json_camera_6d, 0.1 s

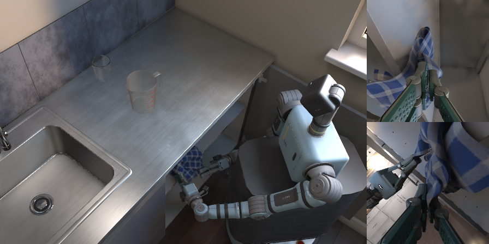R 91 254 1846, -81 31 -50, -49 10 86, 2. L -14 254 1738, -40 -57 72, -5 -77 -64, 1. Camera 2090, 4 -62 -78
{"right": {"position": [0.091, 0.254, 1.846], "rotation": [-0.318, -0.945, -0.076, -0.494, 0.097, 0.864], "gripper": 0.002}, "left": {"position": [-0.014, 0.254, 1.738], "rotation": [-0.917, 0.291, -0.274, -0.054, -0.770, -0.635], "gripper": 0.001}}

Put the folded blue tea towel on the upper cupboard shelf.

{"right": {"position": [0.091, 0.254, 1.846], "rotation": [-0.317, -0.945, -0.077, -0.494, 0.095, 0.864], "gripper": 0.000}, "left": {"position": [-0.007, 0.259, 1.736], "rotation": [-0.927, 0.272, -0.259, -0.050, -0.772, -0.634], "gripper": 0.000}}
